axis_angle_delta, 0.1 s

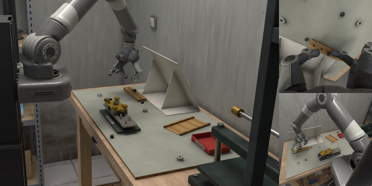R 514 408 128, 1 0 -100, -54 84 0, 31, tips 0 -29 158, 30 122 160, 0 26 160, -30 124 157. Base. Camera 54 -1498 707, 25 91 -32, 97 -25 3

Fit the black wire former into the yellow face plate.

position: 1.3 2.1 -0.5; rotation: 0.00 0.00 1.00 7.0; gripper: 3.1; thumb: 0.0 0.0 0.0; index: 0.0 0.4 -0.4; middle: 0.0 0.0 0.0; ring: 0.0 0.0 0.0
base: 0.0 0.0 0.0
